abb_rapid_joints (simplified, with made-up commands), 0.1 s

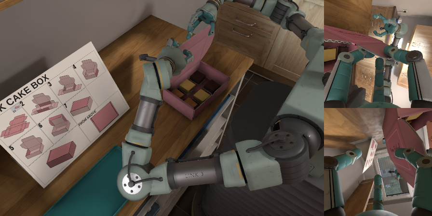R joints 75 50 -67 73 -70 94 32, 556 -207 1017, -3 89 -45, -72 29 63, 72, tips 0 -44 147, 38 22 147, -38 22 147. L joints 63 40 -40 122 -110 69 13, 474 24 1112, 26 -89 -37, 62 -14 77, 18, tips 0 22 147, 11 -9 144, -15 -5 146. Torso joints 323. Base. Camera 103 619 1686, 37 -50 -78, -79 -61 1
T_ROB_R: MoveAbsJ [75.2,50.4,-66.8,72.7,-70.3,93.8,32.0], v10, fine, tool0;
T_ROB_R: g_MoveTo 71.6;
T_ROB_R: Set_thumb [0.0,-43.7,146.9];
T_ROB_R: Set_index [38.2,22.2,146.5];
T_ROB_R: Set_middle [-37.7,21.6,146.9];
T_ROB_L: MoveAbsJ [63.0,40.0,-39.8,122.2,-109.9,69.4,13.5], v10, fine, tool0;
T_ROB_L: g_MoveTo 18.2;
T_ROB_L: Set_thumb [0.0,21.8,147.3];
T_ROB_L: Set_index [11.2,-8.8,144.3];
T_ROB_L: Set_middle [-14.6,-4.7,145.5];
Set_torso [322.7];
Set_base [0.0,0.0,0.0];

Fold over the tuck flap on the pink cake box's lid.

T_ROB_R: MoveAbsJ [75.2,50.4,-66.8,72.6,-70.3,93.8,31.9], v10, fine, tool0;
T_ROB_R: g_MoveTo 71.8;
T_ROB_R: Set_thumb [0.0,-43.8,147.5];
T_ROB_R: Set_index [38.3,22.5,147.2];
T_ROB_R: Set_middle [-38.0,21.9,146.9];
T_ROB_L: MoveAbsJ [61.6,40.4,-40.2,123.4,-111.6,66.4,8.3], v60, fine, tool0;
T_ROB_L: g_MoveTo 48.1;
T_ROB_L: Set_thumb [0.0,34.0,145.2];
T_ROB_L: Set_index [30.1,-16.7,146.1];
T_ROB_L: Set_middle [-24.5,-12.5,146.1];
Set_base [-0.1,0.0,0.0];
